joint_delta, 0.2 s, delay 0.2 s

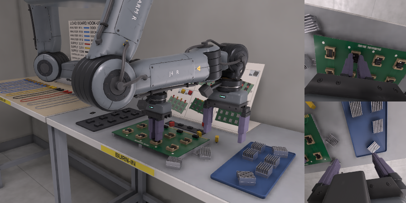R joints -31 -3 8 130 13 -99 -21, 247 -304 123, 0 0 -100, 0 -100 0, 94. L joints -2 4 -58 96 10 -92 49, 242 -56 43, 0 0 -100, 0 100 0, 16. Torso joints 630. Base. Camera -408 -631 403, 71 65 -26, 68 -74 1

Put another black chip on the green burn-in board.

L500498501492500507499496
